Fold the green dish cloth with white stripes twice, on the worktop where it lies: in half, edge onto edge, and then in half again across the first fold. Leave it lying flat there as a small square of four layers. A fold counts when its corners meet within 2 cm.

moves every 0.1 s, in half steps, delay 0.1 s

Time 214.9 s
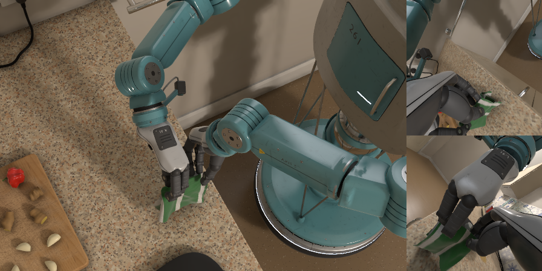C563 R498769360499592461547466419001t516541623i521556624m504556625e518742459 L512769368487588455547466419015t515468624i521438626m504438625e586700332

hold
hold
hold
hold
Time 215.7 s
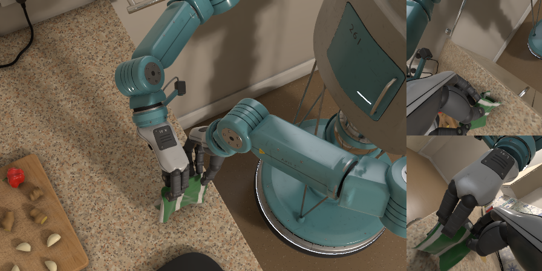C563 R498769360499592461547466419001t516541623i521556624m504556625e518742459 L512769368487588455547466419015t515468624i521438626m504438625e586700332

R503496500499502507500 L500502503499502510500t500503500i500497500m500497500
R504492499497506517500 L500504503497506520500t500507500i500493500m500494500
R506488500496508527500 L503504500496508527500t500506500
R506488500496510533500e486496537 L504504496496510533500
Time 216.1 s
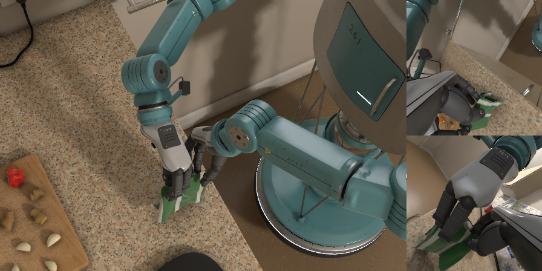C563 R499767360487590459548470418001t516541623i521556624m504556625e516743463 L512769368475585454548469418025t515473624i521433626m504433625e589700329

R504486501496510535500 L504504496496510535500
R507486501494508537500 L503504497496510535500
R507486501494508537500 L501506496496508535500
R506488500494506537500 L500506494494508537500
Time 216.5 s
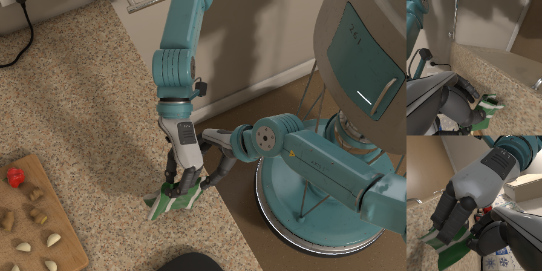C563 R499764360458580457549481415001t516541623i521556624m504556625e514741469 L512770367449572453549480415028t515475624i521431626m504432625e595703323

R506488500494506537500 L499506493496506538500
R506488500494506537500 L496506493494506540500
R503492500494504537500 L494510494493506538500
R503498500494504537500 L493514493493504538500e525574486
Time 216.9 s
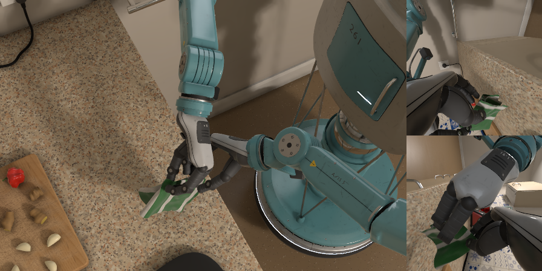C563 R499761360437564456550490414001t516541623i521556624m504556625e514743471 L510771366430554453550490414028t515475624i521431626m504432625e601717317

R503504500494504537500 L492516494494502540500
R506504500496502535500 L490518496493502538500
R503502500497500531500 L492516497494502531500
R503502500496500524500 L492512497496502524500
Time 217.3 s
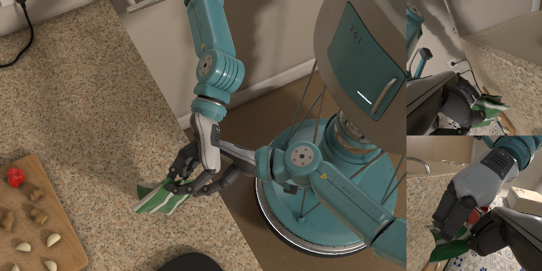C563 R499761360425548455550498414001t516541623i521556624m504556625e516748472 L508773365419535452550498414028t515475624i521431626m504432625e606733317

R501502501497500514500 L494506500497500514500
L497502500499500507500
hold
hold
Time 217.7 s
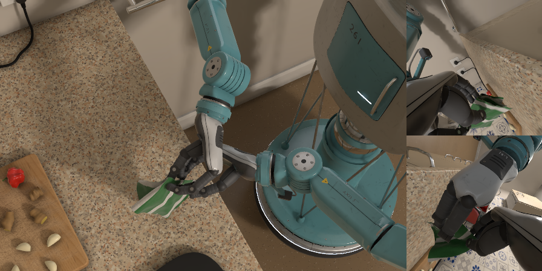C563 R499761360422542454550500414001t516541623i521556624m504556625e516750473 L507774365417529452550500413028t515475624i521431626m504432625e608737317

hold
hold
hold
hold
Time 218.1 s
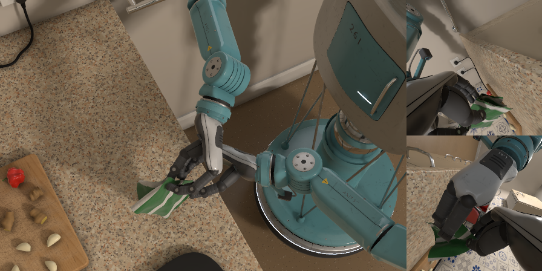C563 R499761360422542454550500414001t516541623i521556624m504556625e516750473 L507774365417529452550500413028t515475624i521431626m504432625e608737317

R499500499507500493500 L503494503506500492500
R499498499513502484500 L506488506513500484500
R497496497518502479500 L506484508518500479500
R497496497523502477500 L507484510523502477500
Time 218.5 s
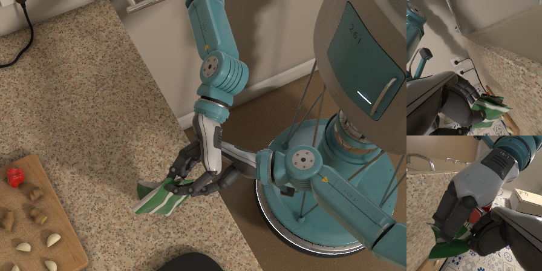C563 R499761360426553459550502413001t516541623i521556624m504556625e515745470 L508772366420540455550502414028t515475624i521431626m504432625e607732316

R497494497523500477500 L506484508524502476500
R500496497520500477500 L506484506520502477500
R499496499514502480500 L503486503514502480500
R499496499508502486500 L501490501508500486500
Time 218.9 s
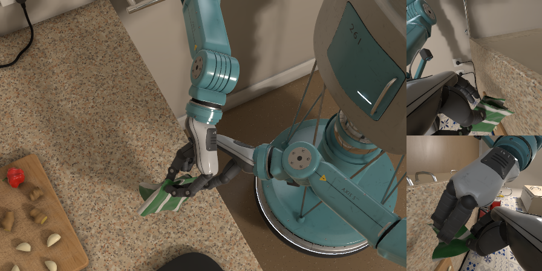C563 R499761360435569468550507414001t516541623i521556624m504556625e514737465 L510770367427558463550507413028t515475624i521431626m504432625e606723315

R499498501504500490500 L501494501503500492500
R500500500501500496500 L501500501501500496500
L500500500
hold
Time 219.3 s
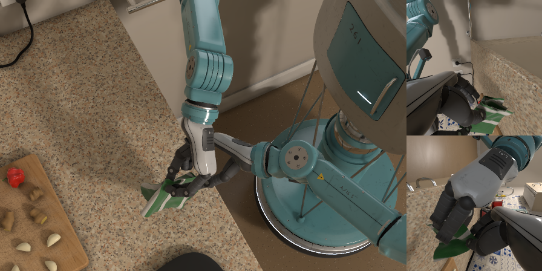C563 R499761360438572469550507414001t516541623i521556624m504556625e514736464 L510770368430562464550507414028t515475624i521431626m504432625e605721316

hold
hold
hold
hold
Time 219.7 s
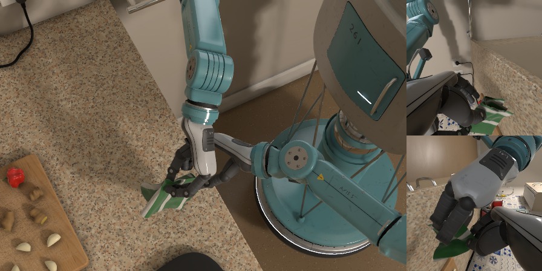C563 R499761360438572470550507414001t516541623i521556624m504556625e514736464 L510769368430561464550507414028t515475624i521431626m504432625e605721316

hold
hold
L500502500t500505500i500496500m500495500
L496506499
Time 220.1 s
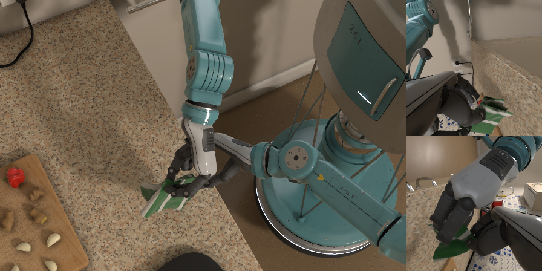C563 R499761360438572469550507414001t516541623i521556624m504556625e514736464 L510770368430561464550507414029t515475624i521431626m504431625e605721316

L490512496
L486516494
L483518494
L486516494
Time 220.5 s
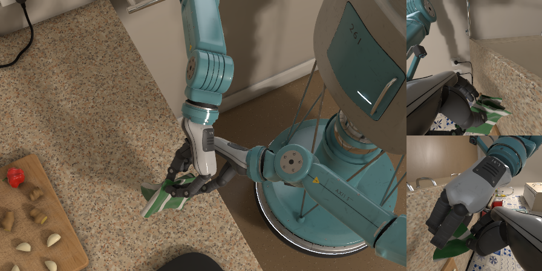C563 R499761360438572470550507414001t516541623i521556624m504556625e514736464 L507773367430561464550507414037t515479624i521427626m504427625e604723316

L492510497
hold
L500500500
Lt500496500i500504500m500503500
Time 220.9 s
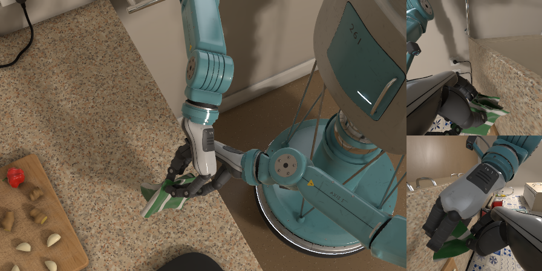C563 R499761360438572470550507414001t516541623i521556624m504556625e514736464 L506774366430561464550507414037t515479624i521427626m504427625e603724317

Lt500494500i500506500m500505500
Li500506500
Lt500495500i500506500m500505500
Lt500496500m500505500
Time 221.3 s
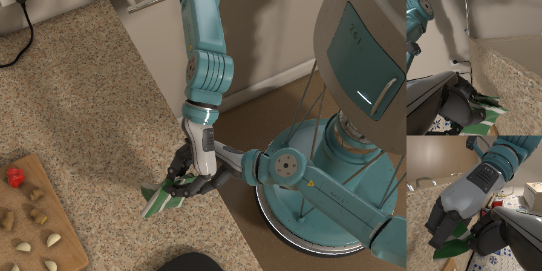C563 R499761360438572469550507414001t516541623i521556624m504556625e514736464 L506774366430561464550507414025t515473624i521434626m504432625e603724317

Lt500498500i500503499m500501500
Lt500494498i500505498m500502499
Lt501490498i500508498m500503499
hold
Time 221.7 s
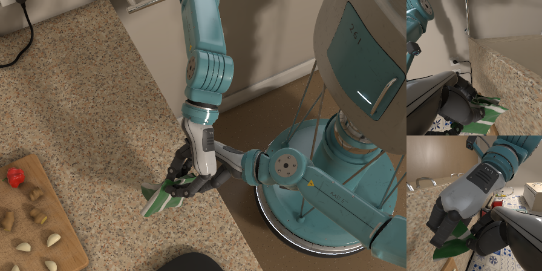C563 R499761360438572469550507414001t516541623i521556624m504556625e514736464 L506774366430561464550507414014t515467623i521440624m504436624e603724317

hold
Lt500497499i500502500m500502500
Lt500497499i500502500m500502500
hold
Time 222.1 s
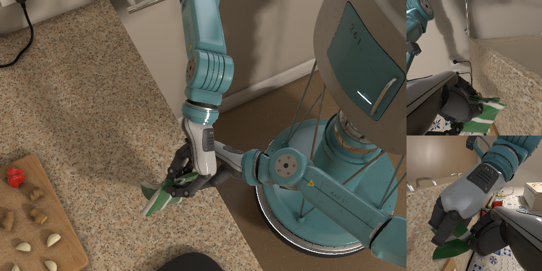C563 R499761360438572470550507414001t516541623i521556624m504556625e514736464 L506774366430561464550507414005t516461622i521444624m504439624e603724317

Li499502500m500502500
Lt500498500
Lt500497500i500503500
Li500503499m500502500
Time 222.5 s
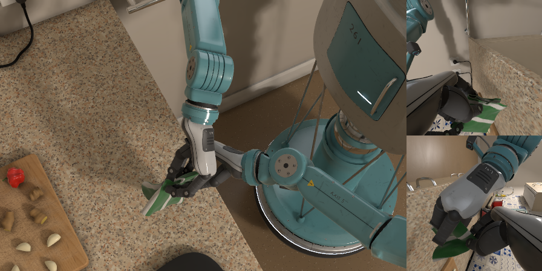C563 R499761360438572469550507414001t516541623i521556624m504556625e514736464 L506774366430561464550507414003t516461623i521445624m504441624e603724317

Lt500496499i500504499
Lt500495499m500502500
Li500504499m500502500
hold
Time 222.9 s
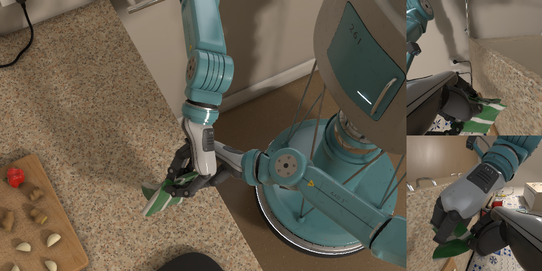C563 R499761360438572470550507414001t516541623i521556624m504556625e514736464 L506774366430561464550507414002t516461623i521445625m504442624e603724317

Lt500495498i500505498m500502499
Lt500494498i500506498
hold
hold
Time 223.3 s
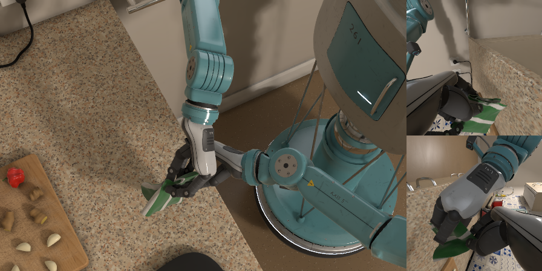C563 R499761360438572470550507414001t516541623i521556624m504556625e514736464 L506774366430561464550507414001t516461623i522446625m504443624e603724317

hold
Li499505498
R500500500503500497500 L501500501500500497500e497486500
R499498501503500492500 L504496501503502492500e493468501
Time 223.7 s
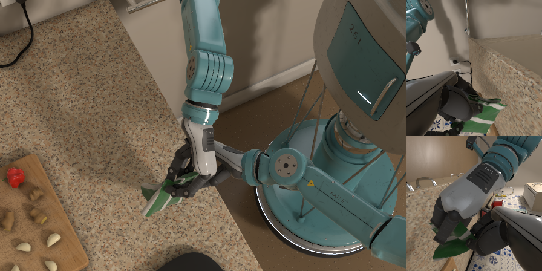C563 R499761360438573470550507414001t516541623i521556624m504556625e514736464 L506774366430562464550507414001t516461623i521446625m504443624e603723317

R497496500506502483500 L506492503507502484500
R496498499510502476500 L507488501510502476500
R497496497511502472500 L508486503511502472500
R497496497511502472500 L508484503513502470500
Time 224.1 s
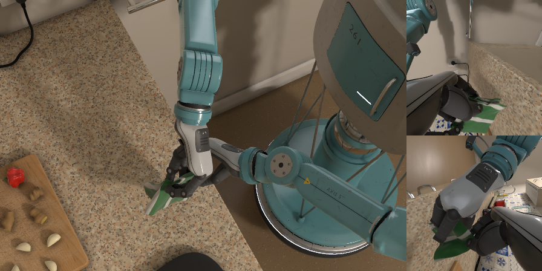C563 R499761360450583476550505413001t516541623i521556624m504556625e515734460 L508772367440574470549505413001t515461623i521446625m504443624e600710318

R496498499510500476500 L507486501510500473500
R497500500508500480500 L504488499507500479500e479422538
R497498500507502484500 L506492503507502482500e480434540
R499498499506502486500 L504490501507500482500e480440542
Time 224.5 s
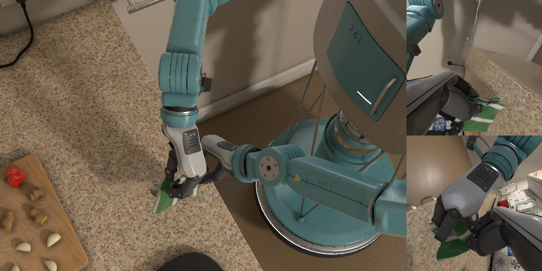C563 R499761360463591482550503413001t516541623i521556624m504556625e516731456 L510770367452584476549502413001t515461623i521446625m504443624e596693326

R496498499507500482500 L500486497507496482500e496486510
R496498499510500476500 L500484500508498477500
R497500497510500476500 L506488500510500476500
R499500496507500482500 L506490500510502482500
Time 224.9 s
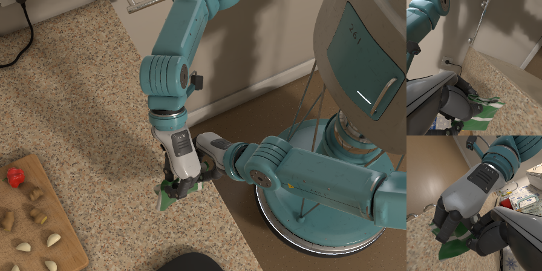C563 R499761360479597488550500413001t516541623i521556624m504556625e519728450 L511767367467593481550500414001t515461623i521446625m504443624e596695325

R499498501504500490500 L501494501506500489500
hold
L500500500
hold
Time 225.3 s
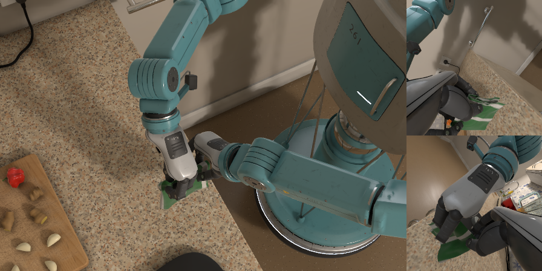C563 R499761360482598490550500414001t516541623i521556624m504556625e520726448 L511767367471594483550500414001t515461623i521446625m504443624e596697324

hold
R500500500
hold
hold
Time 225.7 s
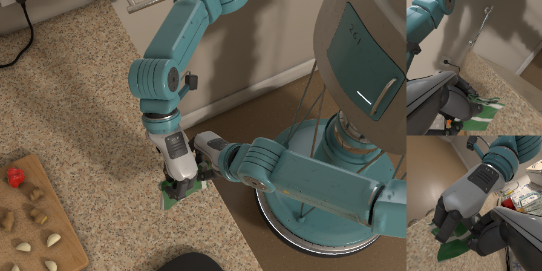C563 R499761360482598490550500413001t516541623i521556624m504556625e520726448 L511767367470594483550500414001t515461623i521446625m504443624e596697324

hold
hold
hold
hold
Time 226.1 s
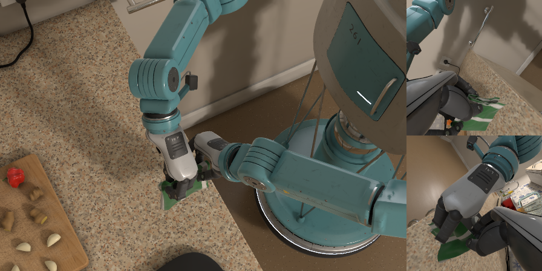C563 R499761360482598490550500413001t516541623i521556624m504556625e520726448 L511767367470594483550500414001t515461623i521446625m504443624e596697324

R490502521504500501500 L492500520506500503500
R479502544510500504500 L482502544511500506500
R468506564514500508500e476494541 L468504567514500508500
R459506575516500510500 L458506576516500510500
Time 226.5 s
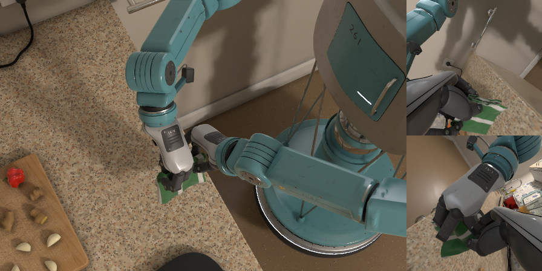C563 R495761368478598495550507414001t516541623i521556624m504556625e517726453 L507767376467594489550507414001t515461623i521446625m504443624e592699327

R453508584517500508500 L453510586516502510500e448520544
R452512588517500508500 L449512591517500508500e445520552
R451514589517500508500 L448512592518500510500
R452516588517500508500 L451514589517500511500
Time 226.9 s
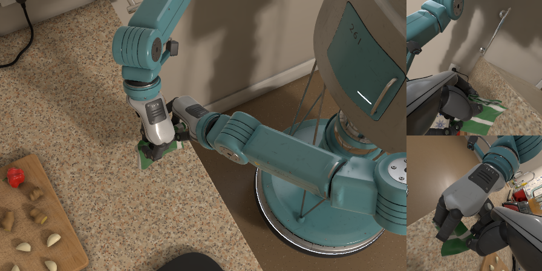C563 R484764386472596507549520415001t516540623i521556624m504556625e512726464 L496769394461592500549521415001t515461623i521446625m504443624e581704336

R456514581517500508500 L455514582517500511500
R459514572516500507500 L459514575516500510500
R468514558511500506500 L466514559516500510500
R477514542510500504500 L476514544514500508500
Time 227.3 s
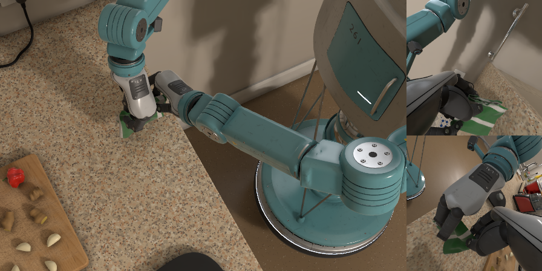C563 R475767402467593516548531418001t516540623i521556624m504556625e509727473 L487772410455589510547533418001t515461623i521446625m504443624e574713346

R487512524507500504500 L487514524513500507500
R494512508506500503500 L493510510510500507500
R503512494506500503500 L503510494508500506500
R510512482 L508512483507500504500
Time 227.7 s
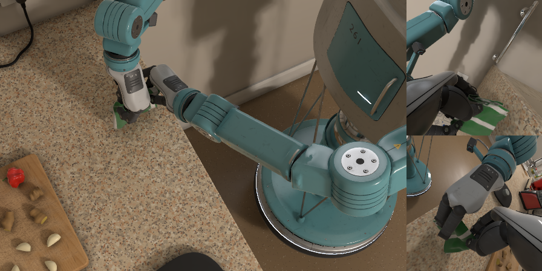C563 R473769404464591520547536419001t516540623i521556624m504556625e509727473 L485775414451585517545542421001t515461623i521446625m504443624e574722345

R516510473 L516514470507500504500
R520512466501500501500 L520512466
R523512460e507498470 L523512460503500503500
R523512458500500500500e508496469 L523512460504500501500
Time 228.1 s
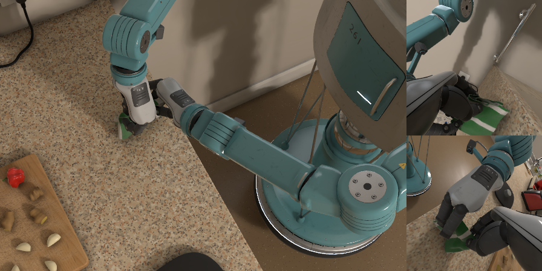C563 R477772398463591522546538420001t516540623i521556624m504556625e511728468 L489777407449584520544545423001t515461623i521446625m504443624e579728338

R523514458 L524516459506500503500
R523518458 L523518460506500503500
R523522460 L521520462e537542474
R523524460 L520524463504500501500e535540479
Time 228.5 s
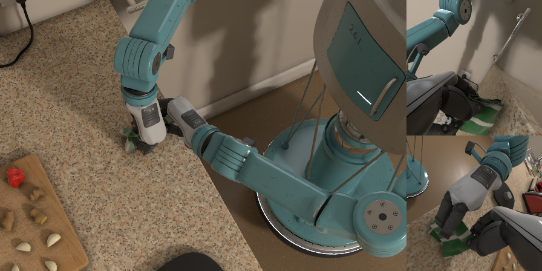C563 R482775389464591521546538420001t516540623i521556624m504556625e513728461 L494781399447582522544549424001t515461623i521446625m504443624e587737332

R521528462 L518526467e534540483
R521530465 L517528469
R517532469 L514526475
R516532473 L513526479
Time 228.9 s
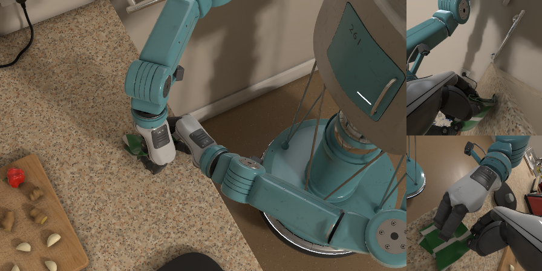C563 R486781382464591522546538420001t516540623i521556624m504556625e517731454 L498786392447581524543550425001t515461623i521446625m504443624e594745329

R513532476 L508522483
R513530479 L506518486
R510528482 L506514489
R507522487 L506510492
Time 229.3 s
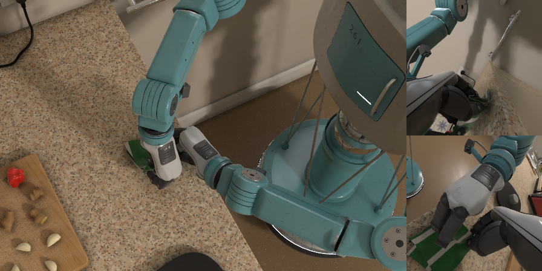C563 R489788377464591521546537420001t516540623i521556624m504556625e520733450 L499790389447581524544550425001t515461623i521446625m504443624e597749329

R506516492 L503506494
R503512494
L501502499
hold
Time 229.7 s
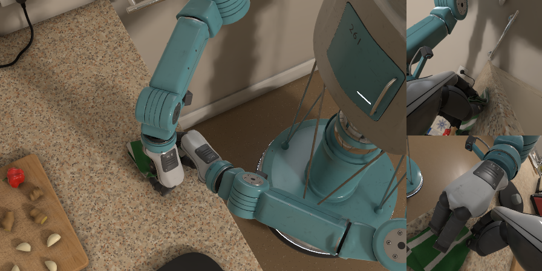C563 R490790376464591521546537420001t516540623i521556624m504556625e521734448 L500791388447581523544550425001t515461623i521446625m504443624e598750329

hold
hold
L500496500t501495498i500504498m500501500
L503494500t500499500i500500499m500499501
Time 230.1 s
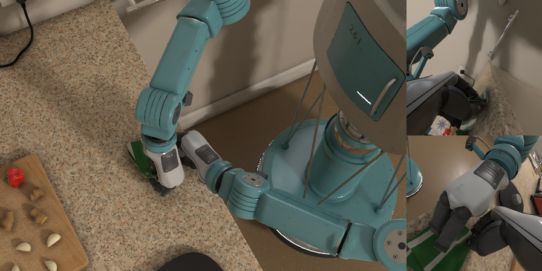C563 R490790376464591521546537420001t516540623i521556624m504556625e521734448 L500791388447581524543550425001t515461623i521446625m504443624e598750328

L504494501496500499500t500507501i500493500m500495501
L507494501493500496500i500494501m500496501
L516494504494500497500t500509501i500491501m500494500
L527496513494500497500t500505501i500495501
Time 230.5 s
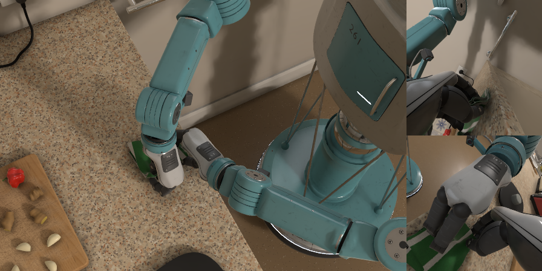C563 R490790376464591521546537420001t516540623i521556624m504556625e521734448 L502790389448583521544547423014t515467624i521439625m504439625e597745326

L537494520t500503500e487428482
L542490525496502499500e476394487
L542484523493502496500e459358507
L537478514490500493500e456354524
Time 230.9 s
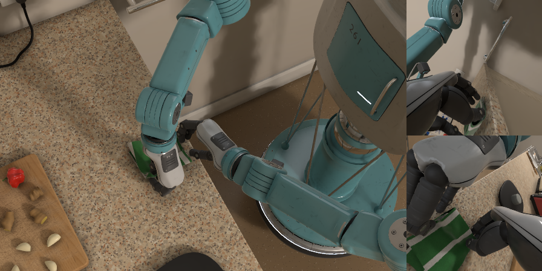C563 R490790376464591521546537420001t516540623i521556624m504556625e521734448 L510788393450584518545543422019t515470624i521436626m504436625e592724324

L531470508489500492500e468366535
L525464506484498490500e477382542
L518466504487500493500e486412534
L510486501493500496500e496460518
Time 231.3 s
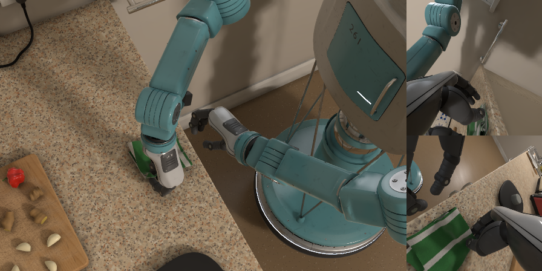C563 R490790376464591521547537420001t516540623i521556624m504556625e522734448 L515781395454588510547534419019t515470624i521436626m504436625e587699332

hold
L499500499
R500500500
hold
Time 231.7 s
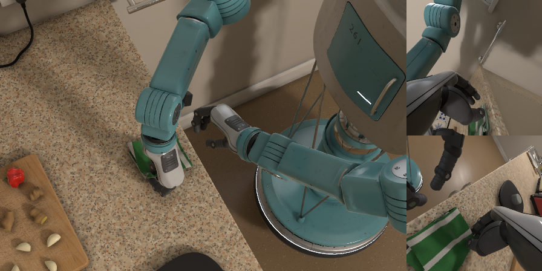C563 R490790376464591521546537420001t516540623i521556624m504556625e522734448 L516780395455589509547533418019t515470624i521436626m504436625e587698332

L500500500
R500498497499500499500
Rt499499500i499500500m500501500
R501496496494500497500t499490501i500507501m500508500
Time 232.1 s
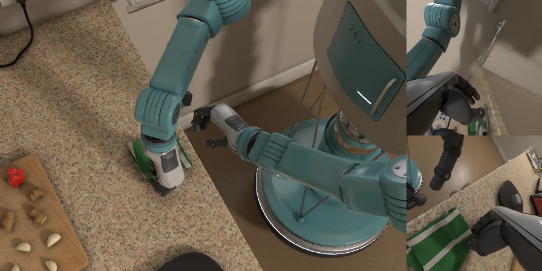C563 R490790376464591521547537420001t516540623i521556624m504556625e522734448 L516780395455589509547533418019t515470624i521436626m504436625e587698332

R504494493493500496500t499491502i500506502m500506501
R504492490490500496500t499490501i500508501m500507500
R507490487489500494500m500504501
R508486486489500494500t500494500i500505500m500505500
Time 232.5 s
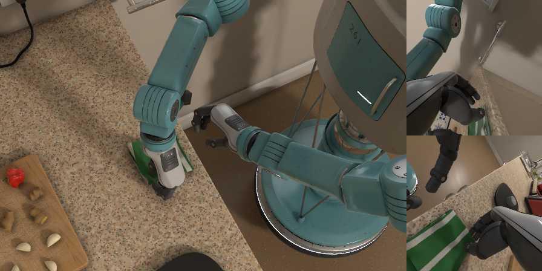C563 R491789373467593515548530417019t515530624i521564625m504564625e521735449 L516780395455589509547533418019t515470624i521436626m504436625e587698332

R508480489493500496500t500495500i500505500m500505500
R508470492
R507462496501500501500
R506462503506500503500
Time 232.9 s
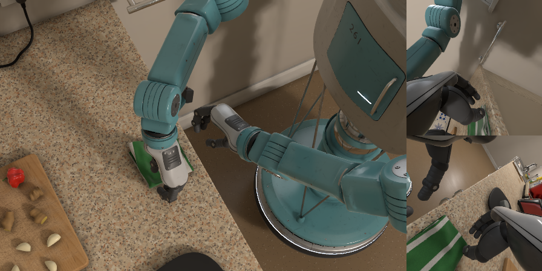C563 R493783371469594512548527417029t515525624i521569625m504569625e520733449 L516780395455589509547533418019t515470624i521436626m504436625e587698332

R504468513508500503500
R503478511506500503500
R500490506
hold
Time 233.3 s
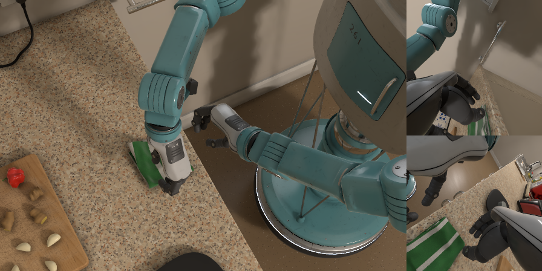C563 R493778373467593515548531418029t515525624i521569625m504569625e519730450 L516780395455589509547533418019t515470624i521436626m504436625e587698332

hold
L501500499m500499501
R499498504494500503500 L511494483499502499500
R494496508487500507500 L523488463497504497500t500501500
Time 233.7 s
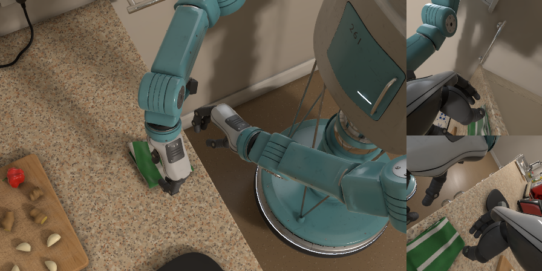C563 R493778374466593514547530417029t515525624i521569625m504569625e519731451 L517780393455589509547532418020t515470624i521436626m504435626e588698331

R492494514479500513500e472518562 L534482443496504499500
R492494517473498516500e472522576 L542480429494506497500
R492496520470498516500 L547478422494506497500
R490498518470500516500 L545480421494506497500
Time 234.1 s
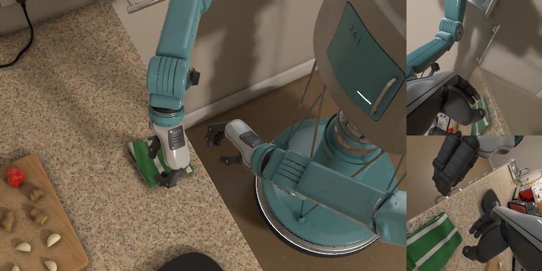C563 R491776377456589495545517412029t515525624i521569625m504569625e513735466 L526775378457590507544528415021t515471624i521436626m504435626e605704317

R490500518472502517500 L538484436497506497500e581548456
R490504518472504517500 L527488453497504497500e557528474
R489504520472504517500 L514492477e527508490
R490506518472504517500 Le508502497
